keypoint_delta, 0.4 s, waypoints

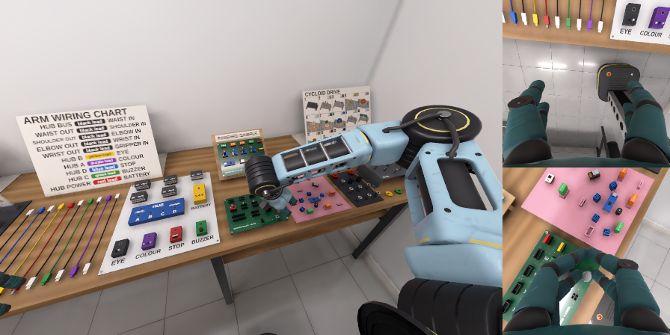R 99 429 345, 35 86 37, 72 1 -69, 0, tips 19 -4 131, 19 9 131, -19 15 131, -19 -13 131. L -435 311 50, 0 100 0, 94 0 35, 112, tips 19 66 131, 19 -66 131, -19 -66 131, -19 66 131. Base. Camera 1302, 0 63 77, 100 0 0

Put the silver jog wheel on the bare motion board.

R499510497499502498498502498t500502499i500496498m500495498r500505499 L500500500501500501501500501 B500500500
